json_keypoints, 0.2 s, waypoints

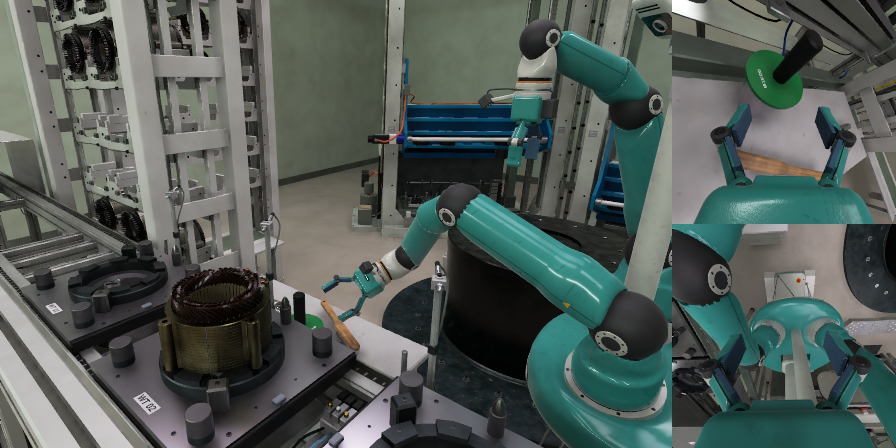R 300 53 1270, 0 0 -100, 0 -100 0, 96. L 665 235 883, 51 71 -48, 82 -24 51, 81. Camera 32 948 1430, 62 -71 -33, -75 -66 0
{"right": {"points": [299.9, 53.1, 1390.5, 299.8, 111.1, 1270.5, 299.7, -4.9, 1270.5]}, "left": {"points": [603.4, 149.0, 940.3, 706.5, 222.2, 909.1, 623.2, 247.0, 856.9]}}

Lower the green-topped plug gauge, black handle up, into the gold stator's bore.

{"right": {"points": [299.8, 53.2, 1390.5, 299.8, 111.2, 1270.5, 299.7, -4.8, 1270.5]}, "left": {"points": [597.7, 158.8, 938.4, 704.8, 228.7, 914.0, 622.1, 266.4, 869.2]}}
